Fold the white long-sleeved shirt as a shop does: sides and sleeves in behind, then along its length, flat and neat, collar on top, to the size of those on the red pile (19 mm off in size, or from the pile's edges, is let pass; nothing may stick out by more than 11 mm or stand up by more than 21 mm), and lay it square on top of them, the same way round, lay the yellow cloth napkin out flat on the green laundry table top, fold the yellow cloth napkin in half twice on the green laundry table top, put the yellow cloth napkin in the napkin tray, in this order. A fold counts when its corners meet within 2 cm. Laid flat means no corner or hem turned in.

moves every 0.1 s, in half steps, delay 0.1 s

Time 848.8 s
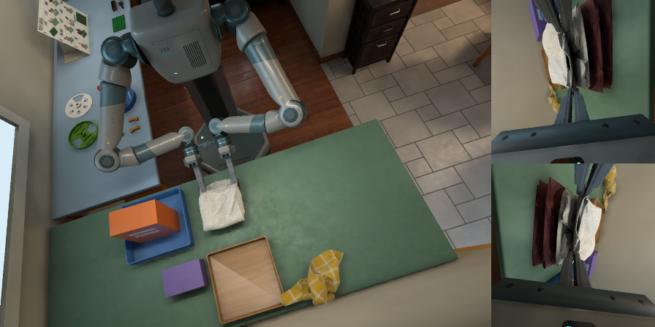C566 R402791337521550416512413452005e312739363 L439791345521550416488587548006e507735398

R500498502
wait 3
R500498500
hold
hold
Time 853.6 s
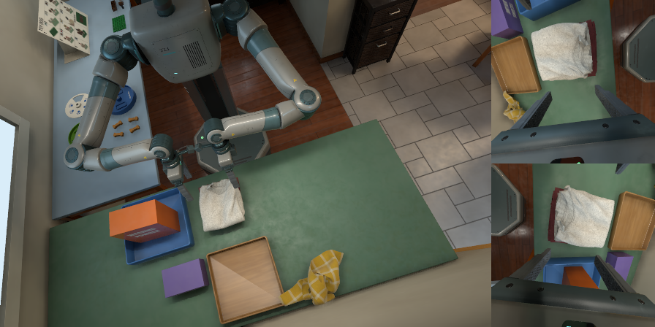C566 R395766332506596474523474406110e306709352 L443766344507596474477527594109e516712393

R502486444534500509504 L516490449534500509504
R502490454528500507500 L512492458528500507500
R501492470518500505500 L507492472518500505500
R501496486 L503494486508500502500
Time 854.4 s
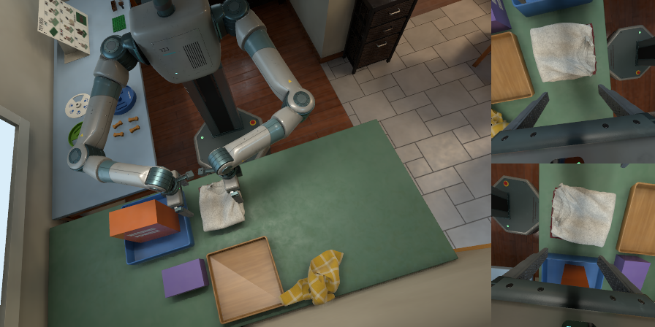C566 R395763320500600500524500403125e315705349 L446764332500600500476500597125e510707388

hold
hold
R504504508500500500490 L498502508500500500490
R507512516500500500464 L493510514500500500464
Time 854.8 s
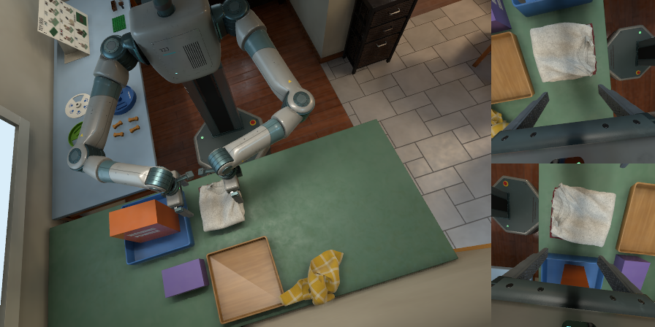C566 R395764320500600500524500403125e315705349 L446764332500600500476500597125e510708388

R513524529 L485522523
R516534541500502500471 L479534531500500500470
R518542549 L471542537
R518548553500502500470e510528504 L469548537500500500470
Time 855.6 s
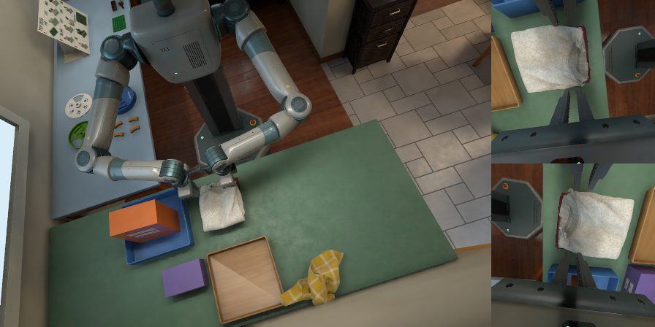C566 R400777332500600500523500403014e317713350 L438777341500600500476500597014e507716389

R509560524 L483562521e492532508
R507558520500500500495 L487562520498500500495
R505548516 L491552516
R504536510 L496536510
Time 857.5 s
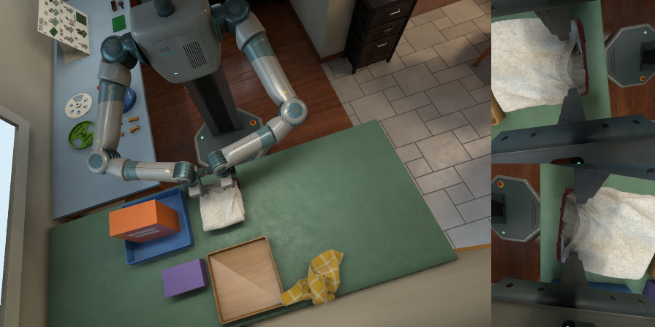C566 R402796337500600500523500403000e318724353 L434796345500600499476501597000e505727392

hold
L500504504
R498504504
R498504506 L500504508
R498504508 L500504510
R498504510 L498504512
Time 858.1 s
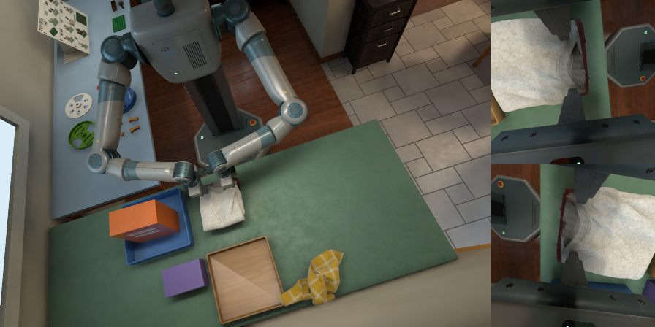C566 R402796337500600500523500403000e318724353 L434796345500600499476501597000e505727392

R496504512 L498504512502500500500
R495504514 L497504514
R495504516 L497504514
R495504516 L497504514
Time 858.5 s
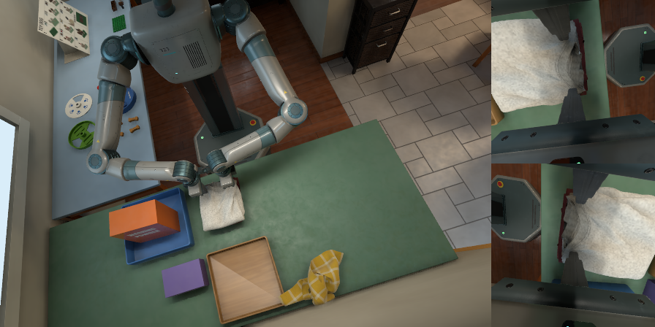C566 R402796338500600500523500403000e318724354 L434796346500600499476501597000e505727392

R495504516 L497504514
R495504514 L497504514
R497506514 L497504516
R497504514 L497504514
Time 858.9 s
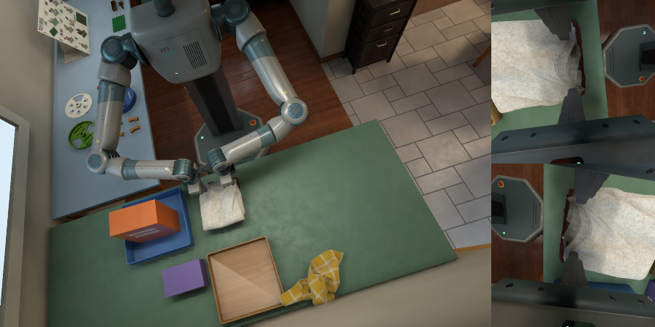C566 R401796340500600500523500403000e317724354 L433796348500600499475501597000e506728393

R497504514 L498504512
L500504510
R498506510
L500506508
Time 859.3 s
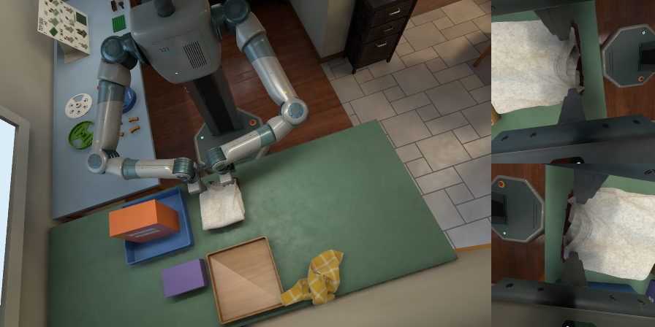C566 R401796341500600499523499403000e317725354 L433796349500600499476501597000e506728393

hold
hold
hold
L500504506
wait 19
R498504504
R496504502 L502504502
R494504498 L504502498
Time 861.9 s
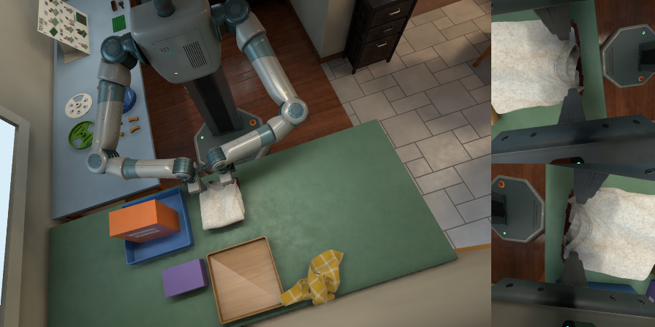C566 R401796341500600500523500403000e317725354 L433796349500600499476501597000e506728393

R492502494 L506502496
R490502490 L508502494
R488502488 L510502492
R489502486 L510502490
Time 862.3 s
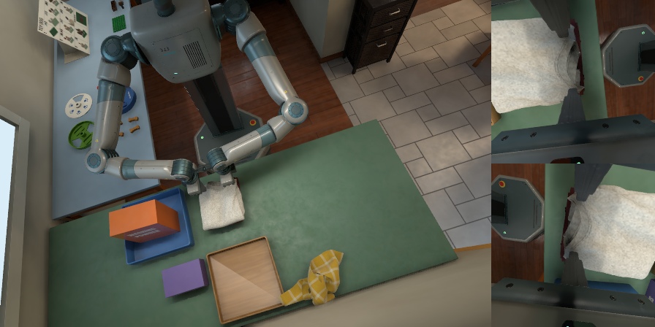C566 R400796340500600500523500403000e316724354 L434796348500600500476500597000e506728393

R489502486 L510502490
R488502488 L510502492
R488502490 L510502494
R488502492 L508500496
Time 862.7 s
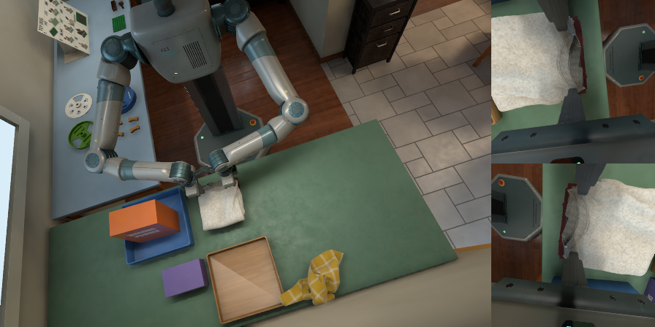C566 R398796337500600500523500403000e315724354 L435796347500600500476500597000e506727393

R488500494 L508500498
R488500498
L506502500
hold
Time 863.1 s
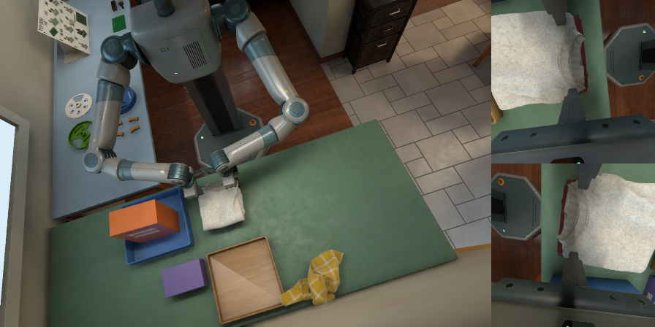C566 R397796336500600500523500403000e314723354 L436796346500600500476500597000e507727393

hold
L502500502
R500494502 L502492502
R500484502 L502482502
R498466502 L504466502
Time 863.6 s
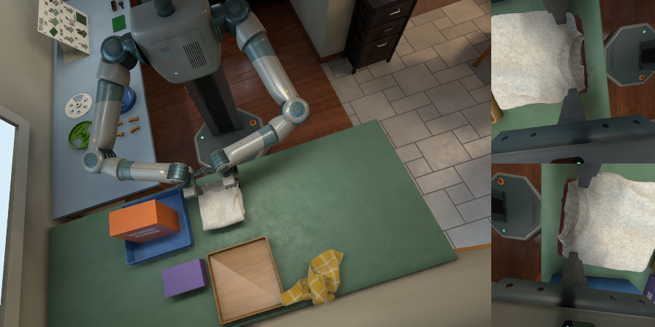C566 R396795336500600500523500403000e313723354 L436796346500600500476500597000e507727393

R498450504498498502532 L506450502500500500532
R498438502 L506438502
R498436498500500500540 L506436500498500500540
R496440492500500500539 L508440496500500500539
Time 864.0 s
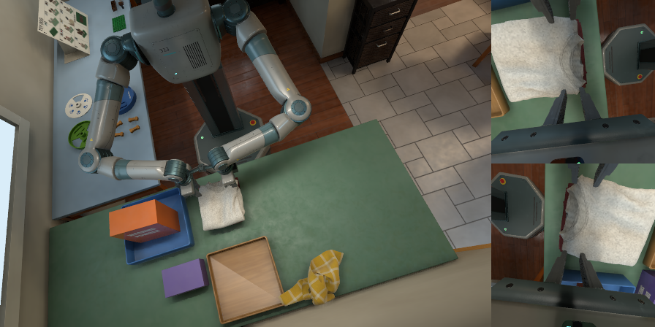C566 R396787336499600499524500403046e313720353 L437787346500600500476500597045e508723392

R495444482500500500540 L514442491500500500540
R493450478500500500536 L520446489500500500536
R493456474500500500531 L525452487500500500534
R495468480 L523464487
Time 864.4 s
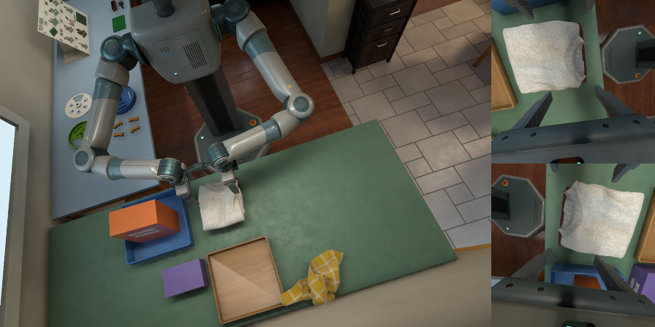C566 R395778333500600499524500403119e312715352 L440778344500600499476501597119e510718391

R497478486 L516476489
R496486492 L510488492
hold
hold
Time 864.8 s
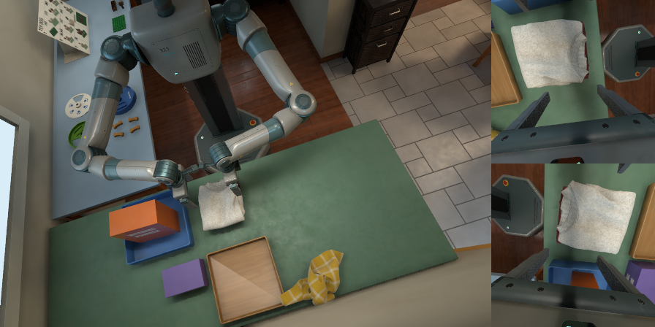C566 R394774330500600500524500403120e312712351 L442774342500600499476501597120e512715391

hold
hold
R508500506500500500495 L506498502500496500497
R518502513500500500481 L512498502500490500491
R531506523 L522498501500478500500
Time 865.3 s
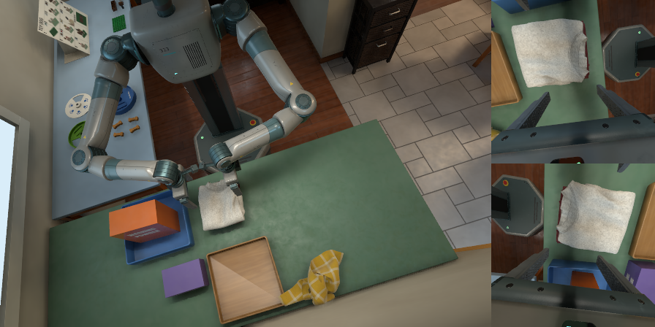C566 R395774330500600500524500403106e312712351 L443774342500600499475501597111e512715391

R543510532498500500485 L528498499500468500492
R551512538496500500500 L536498495500462500500
R553514538496500500485 L540498494500460500493
R551512536 L538496493500458498500
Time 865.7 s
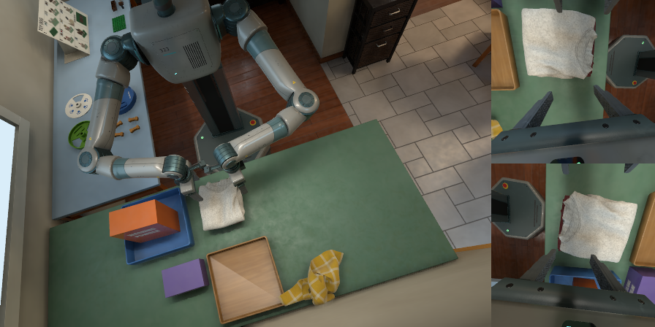C566 R402776335500600498524499403073e317714350 L448774341500600500457500590096e514715393

R547512534498500498486 L536496495500458498492
R543512530496500498500 L532496493500458500500
R537512527496500498485 L532496491498458500493
R531514523 L530498489498458500500
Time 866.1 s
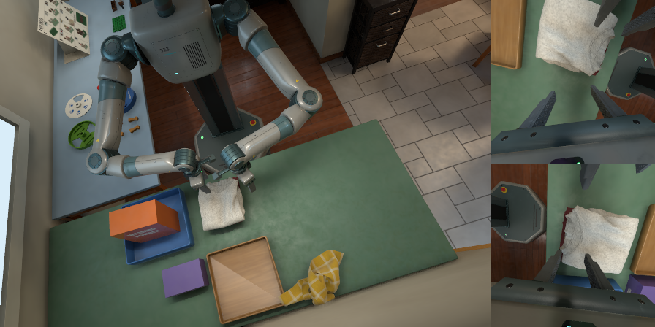C566 R410779341500600497524497403044e324717350 L454773340500600500435500576081e517716395

R525514521498500500495 L528500489500458500493
R519516519498500500500 L526500489500458500500e504498502
R515514515496500500500 L524498489500458500493
R512516512 L522498489500458498500
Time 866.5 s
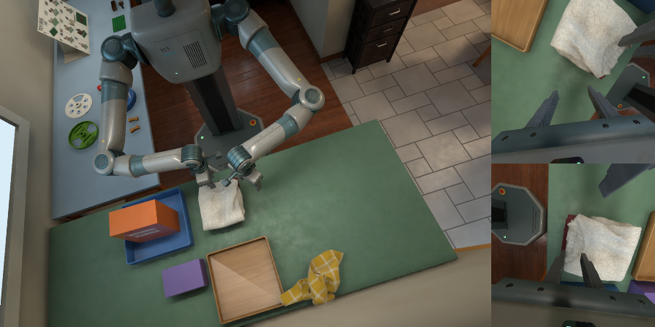C566 R415782344500600495524495403037e329719350 L460774338501600500418500557067e519717397

R512516512496500498495 L520498489500458500492
R510520512 L520500489500458500500
R510520512498500498497 L519502487498458500493
R508522510498500500500e508508502 L519504487498458500500
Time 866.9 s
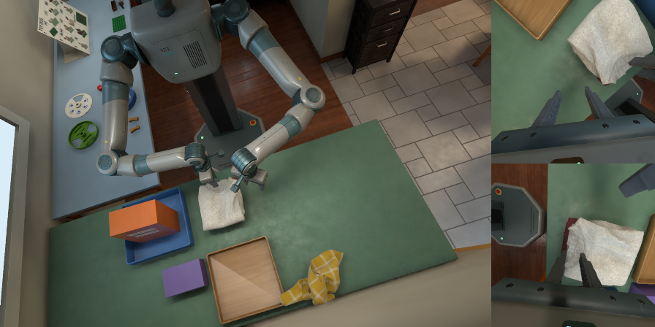C566 R417785346501600493524493403029e331721350 L463774335501600500406500535052e520717397

R506520508496500500497 L519504487500458500493
R504520506 L517504487500458500500
R502522506 L515506487500458498493
R502522504498500498500 L515506487500460498500
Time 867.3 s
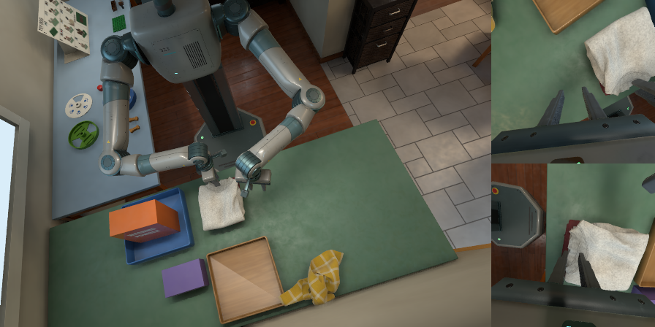C566 R418789347501600492524492403026e332723351 L467775332500600500400500509038e520718398

R500522504496500498497 L513504486500462500500
R500516504496500498507 L510502488498470500500
R500512502498500500500 L504500492498478500500
L502500496
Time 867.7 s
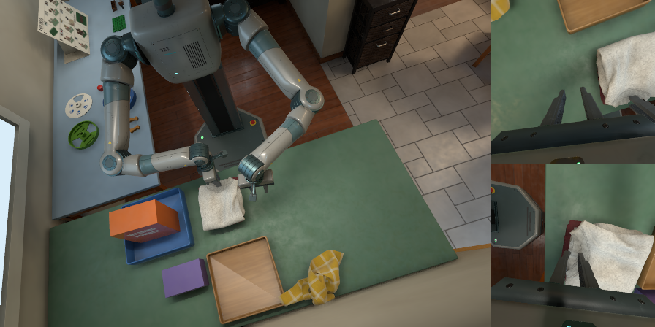C566 R418793347502599490524490403023e332725352 L469776330501600500401501488038e519719398

L500498500500496500503
hold
hold
hold
L498498502500500500503
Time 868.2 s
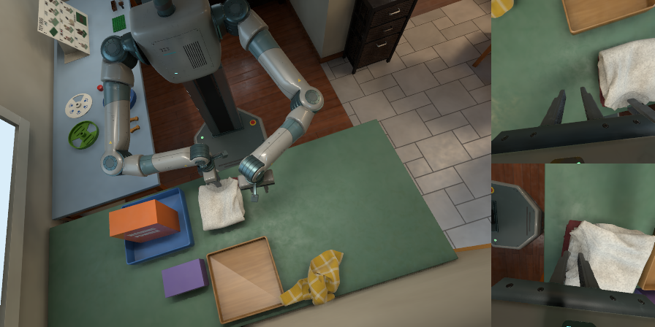C566 R418793347502600490524490403023e332726352 L469776329501600500401501485038e519719398

L500498502500500500495
hold
hold
R498500506
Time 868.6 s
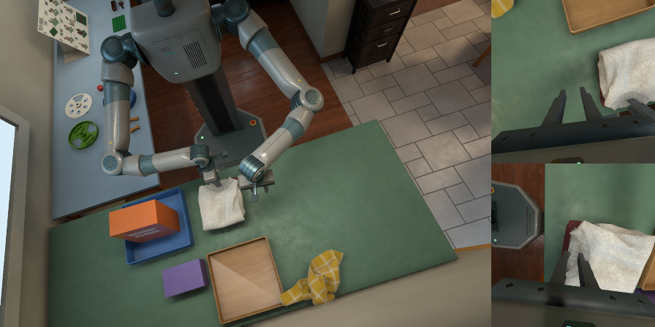C566 R418793347502600490524490403023e332726352 L469776329501600500401501485036e519719398

R496506510
R496512512 L498498502
R498516508
R500520504
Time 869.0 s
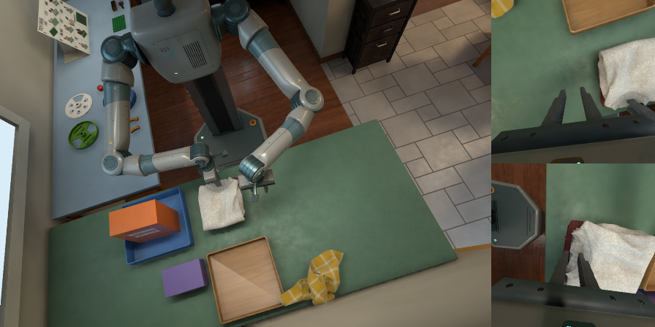C566 R418795348502600490524490403023e332727352 L469776329501600500401501485036e519719398

R500522500
R500520498
R498514500
R498510500
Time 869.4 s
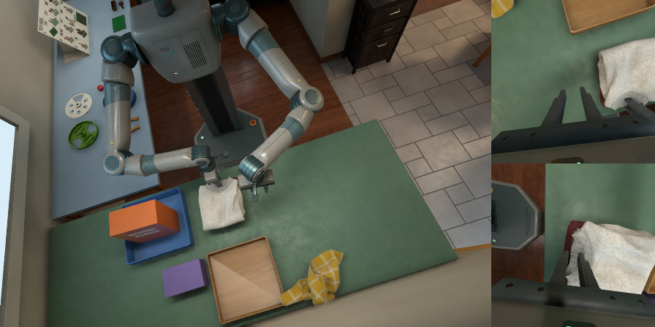C566 R418797348502599490524490403023e332728353 L469776330501600500401501485036e519719398

R498506500
R498504500
hold
R498502502500500500496
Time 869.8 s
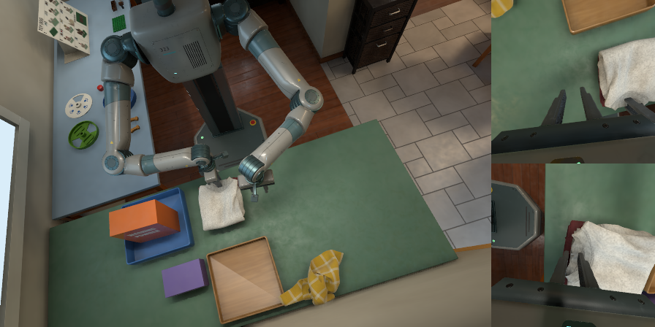C566 R418797348502599490524490403023e332728353 L469776329501600500401501485036e519720398

hold
R498502504500500500496
hold
R498504504502500502497
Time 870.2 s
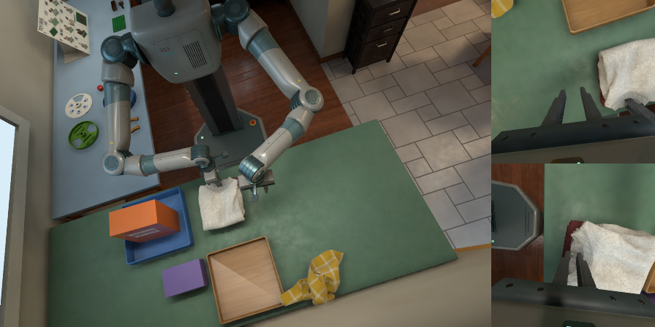C566 R418797348503599489523489403016e331728353 L469776329501600500401501485036e519720398

hold
R498502504502500502496
hold
R498504506
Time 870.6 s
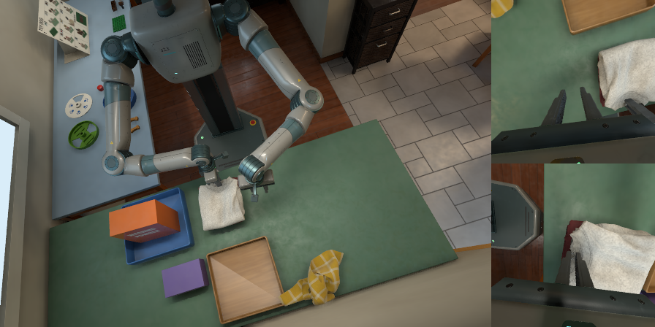C566 R418797348502599490523489403011e332728353 L469776329501600500401501485036e519719398

hold
R498504506502500500497
hold
hold
R498502506
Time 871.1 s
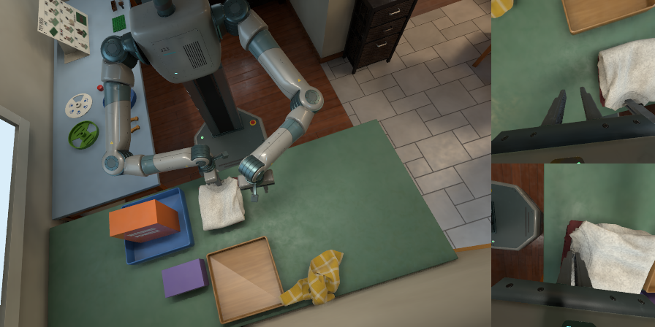C566 R418797348502599490523489403007e331728353 L469776329501600500401501485036e519719398

R498502506500500502497
R498504506
hold
hold
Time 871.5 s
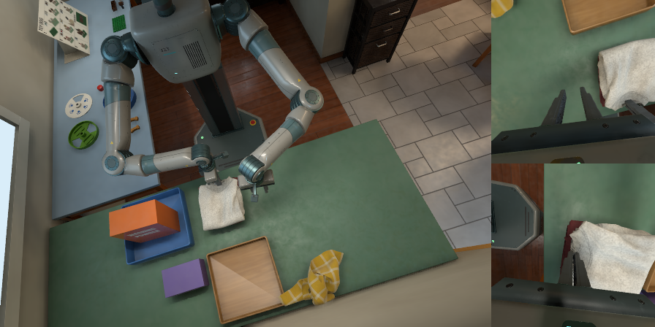C566 R418797348502599489523489403004e332728353 L469776329501600500401501485036e519719398

R498502504502498500500
R498502504502498500490
R498504504
hold
hold
R498502506
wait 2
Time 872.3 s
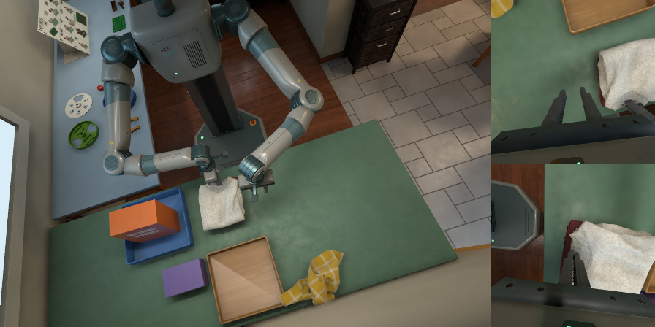C566 R418797348502599489524489403003e331728353 L469776329501600500401501485036e519719398

hold
R496500504
R496498506
R496496506
R496494506502500500500
R498492506
R498494508
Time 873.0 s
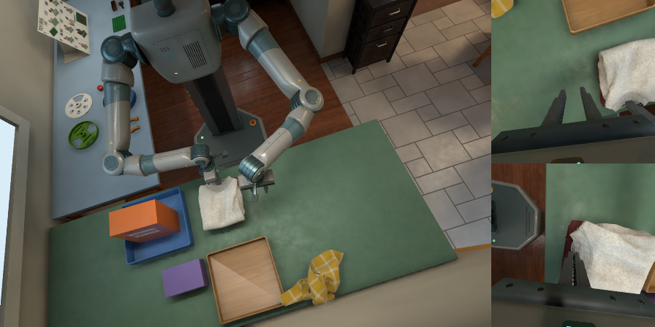C566 R418796348502599490524490403003e331728353 L469776329501600500401501485036e519719398

R498496512
R497496514
R497496514
R498496510
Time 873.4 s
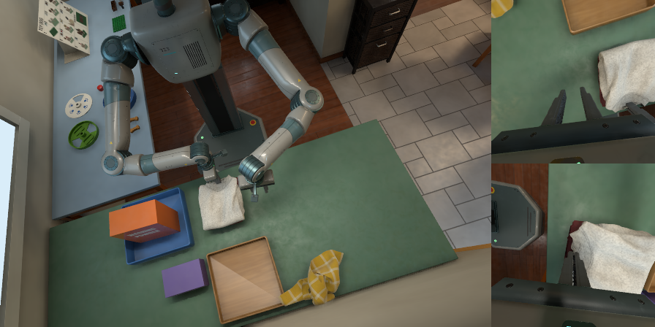C566 R417796350502599490524490403003e331728353 L469776329501600500401501485036e519719398

hold
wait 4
R500500498
R500500494
R502500488
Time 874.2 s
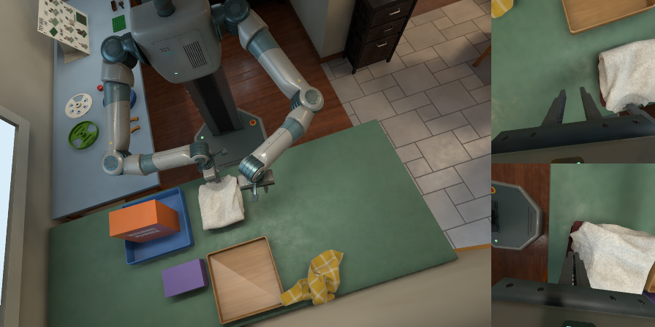C566 R417796351502600490524490403003e331728353 L469776329501600500401501485036e519719398

R503500484
R501502484500500500514
R498502494500500500512
R498500504500500500503
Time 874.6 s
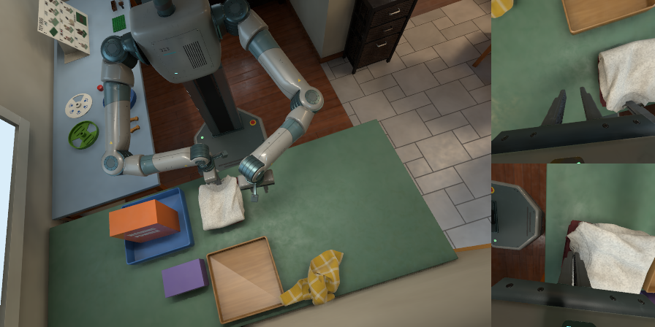C566 R418796348502600491524490403016e331728353 L469776329501600500401501485036e519719398

R498496510
R498494508
R498492506
R498488506500500500503
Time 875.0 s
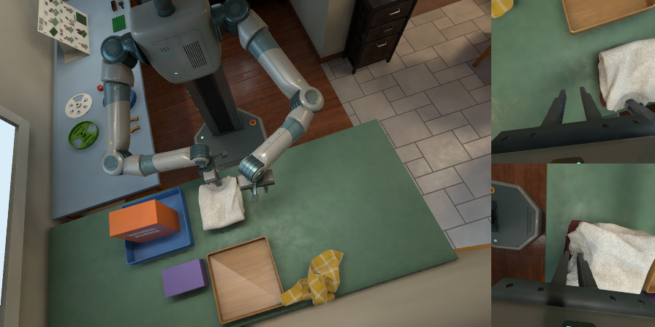C566 R418796349502600491524490403019e331728353 L469776329501600500401501485036e519719398

R498484506
R500482506
R500480506
R500480504
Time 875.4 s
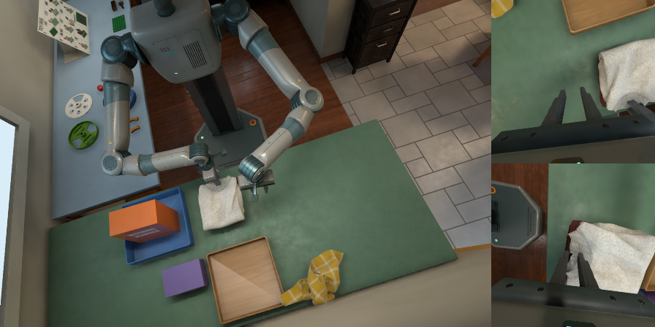C566 R417794349502600491524490403022e331727352 L469776329501600500401501485036e519719398

R500482504
R498486502500500500504
R498490502
hold
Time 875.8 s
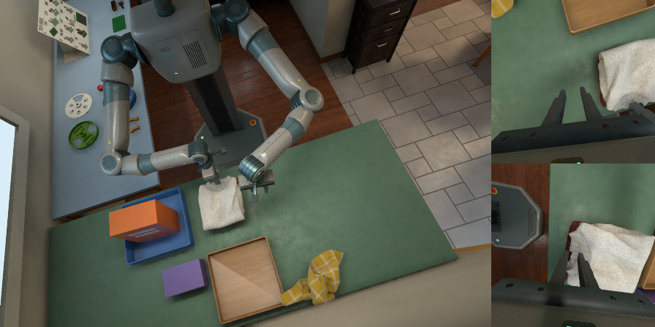C566 R417791350502600491524491403026e331726352 L469776329501600500401501485036e519719398

hold
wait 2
R500498502498500500503
hold
R500498502500500500496
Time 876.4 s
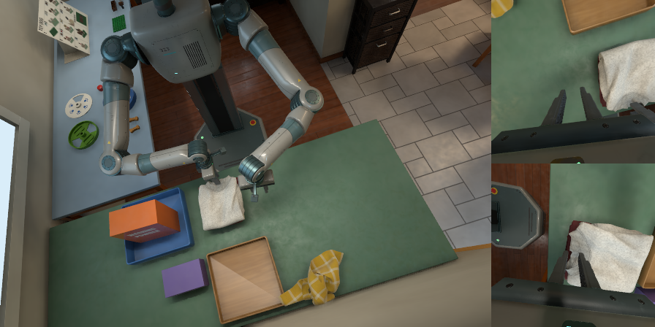C566 R417790350502600491524490403027e331725352 L469776329501600500401501485036e519719398

hold
hold
hold
R496496502 L496498504500504500500
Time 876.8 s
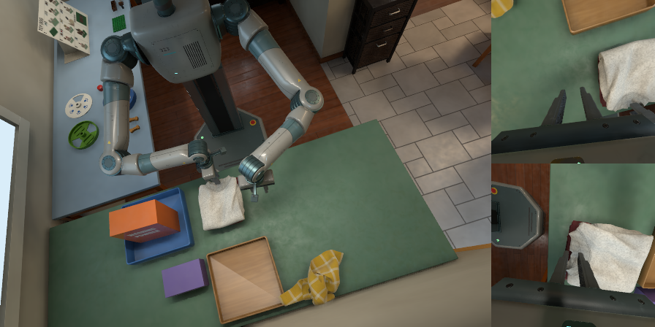C566 R417790350502600491524490403023e331725352 L469776329501600500401501485036e519719398

R494494500498500500500 L494498506500510500500
R488490500498500500505 L490498508500520500500
R484488499496500500503 L486498509498528500500
R482486497 L479498513498536500500
